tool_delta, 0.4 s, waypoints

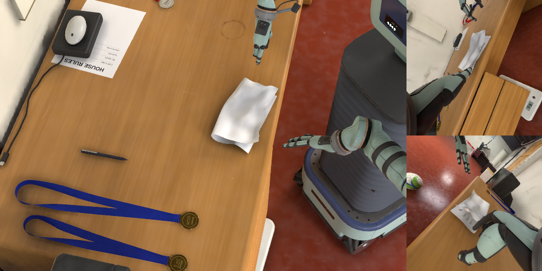R 88 1422 1079, 0 100 0, -40 0 -92, 33, tips 13 8 104, 13 71 106, 5 37 63. L 214 1440 730, -12 97 -21, 88 0 -48, 25, tips 47 -87 63, 23 -121 81, 4 -129 86. Camera 2253, -5 87 49, 100 6 0

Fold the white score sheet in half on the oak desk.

R476573497500500500492t500505500i500493500m500500500 L499499501500500500501t500500500i500500500m500499500
